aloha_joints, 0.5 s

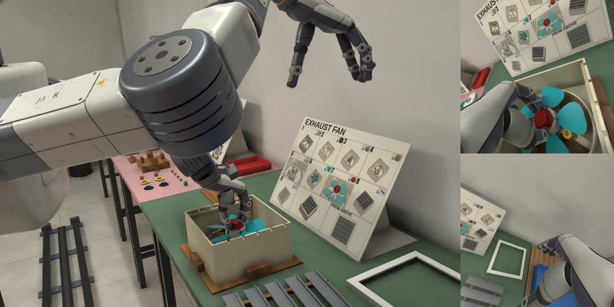R joints 100 29 -65 86 -114 99 -129, 623 -124 1260, 0 0 -100, 100 0 0, 96, tips 15 -12 123, 21 106 124, 4 106 125, -13 107 122, -28 104 102. L joints 73 32 -97 116 40 -104 124, 485 123 899, 1 -1 -100, -78 -63 0, 33, tips 15 -23 124, 24 -71 125, 7 -71 125, -10 -40 66, -21 -39 60. Torso joints 730. Base. Camera 353 -762 1346, 14 95 -29, 98 -17 -8
[1.280, 0.555, -1.693, 2.033, 0.691, -1.809, 2.171, 0.35, 0.015, -0.023, 0.124, 0.024, -0.071, 0.125, 0.007, -0.071, 0.125, -0.010, -0.040, 0.066, -0.021, -0.039, 0.060, 1.746, 0.499, -1.135, 1.508, -1.997, 1.726, -2.257, 1.00, 0.015, -0.012, 0.123, 0.021, 0.106, 0.124, 0.004, 0.106, 0.125, -0.013, 0.107, 0.122, -0.028, 0.104, 0.102, 0.730, 0.000, 0.000, 0.000]

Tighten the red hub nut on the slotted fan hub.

[1.281, 0.551, -1.693, 2.027, 0.700, -1.817, 2.170, 0.24, 0.015, -0.028, 0.124, 0.023, -0.066, 0.125, 0.007, -0.066, 0.125, -0.010, -0.041, 0.066, -0.021, -0.039, 0.060, 1.746, 0.499, -1.135, 1.509, -1.997, 1.726, -2.257, 1.00, 0.015, -0.012, 0.123, 0.021, 0.106, 0.124, 0.004, 0.106, 0.125, -0.013, 0.107, 0.122, -0.028, 0.104, 0.102, 0.730, 0.000, 0.000, 0.000]
